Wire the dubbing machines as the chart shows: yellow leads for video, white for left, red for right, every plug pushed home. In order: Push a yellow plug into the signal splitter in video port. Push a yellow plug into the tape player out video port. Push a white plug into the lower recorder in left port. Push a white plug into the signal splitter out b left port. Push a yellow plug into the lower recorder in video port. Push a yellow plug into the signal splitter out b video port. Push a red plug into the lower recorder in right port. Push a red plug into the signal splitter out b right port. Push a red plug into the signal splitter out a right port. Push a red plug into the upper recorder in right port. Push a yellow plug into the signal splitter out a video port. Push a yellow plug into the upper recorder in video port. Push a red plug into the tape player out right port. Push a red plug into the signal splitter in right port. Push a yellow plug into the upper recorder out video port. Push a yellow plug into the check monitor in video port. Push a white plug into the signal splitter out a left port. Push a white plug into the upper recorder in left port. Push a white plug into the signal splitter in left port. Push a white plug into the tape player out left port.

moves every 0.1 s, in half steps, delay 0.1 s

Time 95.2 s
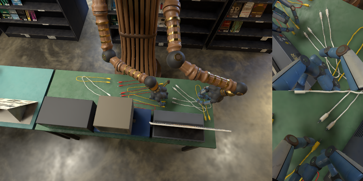C566 R550810366542590488485494401027t500478678i474500614m500525679r466500632e442762442 L611785362444582515526500597021t500519676i475500614m500478679r512500657e555706392

R483452507
R472440511501504498500
R465440516503508495500
R461450516505516489500
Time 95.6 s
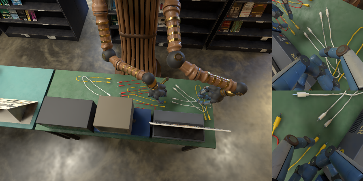C566 R546800367543589487483494402027t500478678i474500614m500525679r466500632e441764445 L611785362444582515526500596021t500519676i475500614m500478679r512500657e555706392

R459464515509522487500
R461472516510524485500
R462476517509526482500
R462478519509526482500
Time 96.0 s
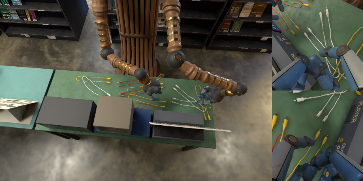C566 R537792370550585484466502406027t500478678i474500614m500525679r466500632e437769453 L611785362444582515526500597021t500519676i475500614m500478679r512500657e555706392

R460478518508526484500
R459478520510526485500
R458480521510526485500
R457480523508526484500
